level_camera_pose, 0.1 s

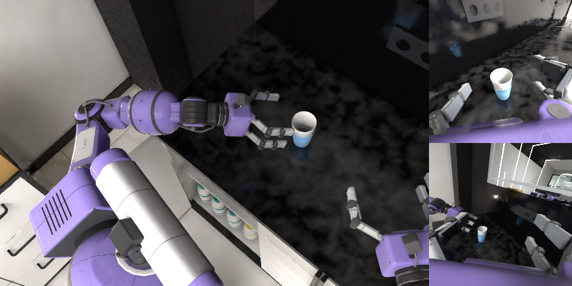R 241 822 316, -8 7 99, 100 2 8, 128. L 71 1041 607, 93 35 9, 14 -11 -98, 128. Camera 2070, -10 88 46, 99 11 0
R560705329492507599600502508128 L518760402593535509514489402128

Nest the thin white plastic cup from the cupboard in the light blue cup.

R560706329492507599600502508128 L511755400589546507514488402128
